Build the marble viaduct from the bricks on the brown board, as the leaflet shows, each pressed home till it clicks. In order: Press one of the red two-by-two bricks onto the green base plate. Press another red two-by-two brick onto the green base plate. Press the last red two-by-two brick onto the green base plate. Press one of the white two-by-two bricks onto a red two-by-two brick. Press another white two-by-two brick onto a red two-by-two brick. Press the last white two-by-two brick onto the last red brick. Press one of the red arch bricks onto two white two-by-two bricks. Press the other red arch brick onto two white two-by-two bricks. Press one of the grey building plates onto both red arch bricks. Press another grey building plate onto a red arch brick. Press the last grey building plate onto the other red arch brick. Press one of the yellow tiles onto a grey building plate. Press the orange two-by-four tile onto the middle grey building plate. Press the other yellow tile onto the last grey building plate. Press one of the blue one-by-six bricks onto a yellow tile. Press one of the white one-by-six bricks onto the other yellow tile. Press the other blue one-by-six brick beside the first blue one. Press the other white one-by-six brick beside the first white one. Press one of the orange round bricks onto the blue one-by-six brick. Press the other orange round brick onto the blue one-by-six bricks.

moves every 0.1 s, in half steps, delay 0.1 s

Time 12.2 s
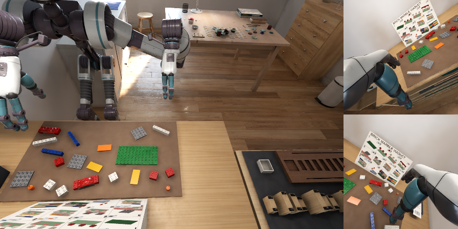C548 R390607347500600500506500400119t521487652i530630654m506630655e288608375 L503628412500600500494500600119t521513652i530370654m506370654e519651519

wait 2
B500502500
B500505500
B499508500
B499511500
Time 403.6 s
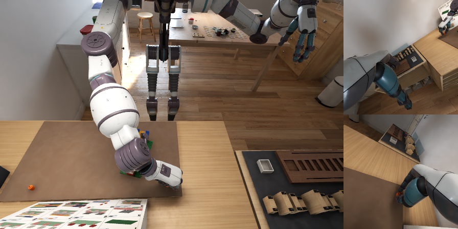C548 R507670312499600500598501478003t522541653i524573655m509554583e431586410 L639583430500600500494500600119t521513652i530370654m506370654e656606537

R462458584
R458454592502500500500e371460531
R456450594e383452533
R456452594e396456538
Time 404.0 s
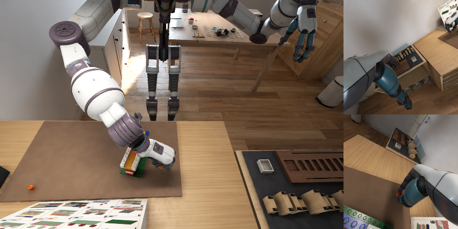C548 R499661329498600499598502478003t522541653i524573655m509555582e404578415 L639583430500600500494500600119t521513652i530370654m506370654e656606537

R456456592e404464541
R458462592502498500500
R459470592502500502500
R462482584
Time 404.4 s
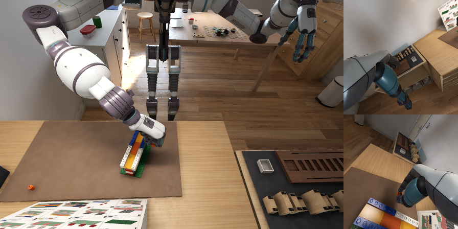C548 R490651348498600499598502478003t522541653i524573655m509555582e382569423 L639583430500600500494500600119t521513652i530370654m506370654e656606537

R467492571e446484537
R477508553e465492525
R486516532
R494518515
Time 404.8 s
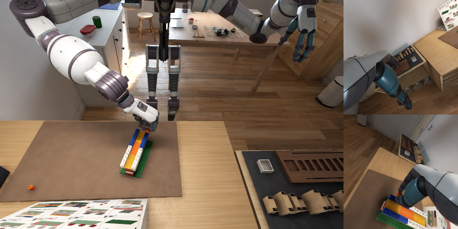C548 R483649364497600499597502478003t522541653i524573655m509555582e370566431 L639583430500600500494500600119t521513652i530370654m506370654e656606537

R499510504
R500506500
R500506500
hold
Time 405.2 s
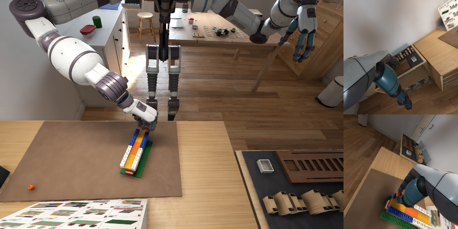C548 R482652366497600500597503478003t522541653i524573655m509555582e369567432 L639583430500600500494500600119t521513652i530370654m506370654e656606537

hold
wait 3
R500502502500498498500
R500502502498498496500
hold
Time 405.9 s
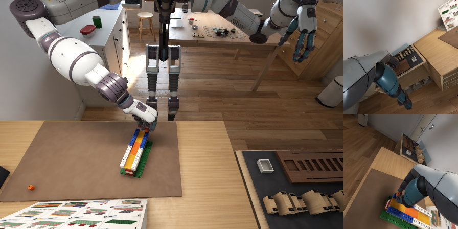C548 R482653366497600500598502478003t522541653i524573655m509555582e369568433 L639583430500600500494500600119t521513652i530370654m506370654e656606537

R500502500500500498500
R500504500
R500506500
R500504500
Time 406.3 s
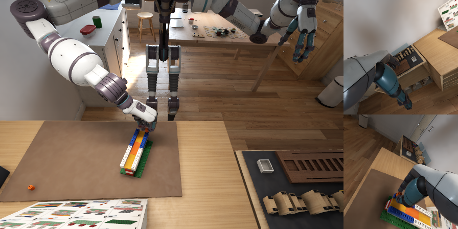C548 R482653366499600499598500479003t522541653i524573655m509555582e368569433 L639583430500600500494500600119t521513652i530370654m506370654e656606537

R500504500
hold
R500502500
hold
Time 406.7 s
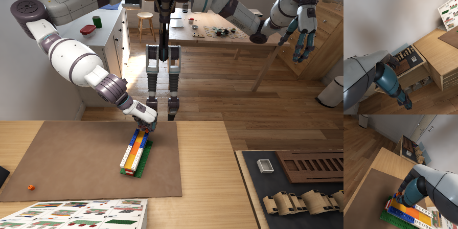C548 R482654366499600499598500479003t522541653i524573655m509555582e368569433 L639583430500600500494500600119t521513652i530370654m506370654e656606537

hold
hold
R500504500
hold
R500504500
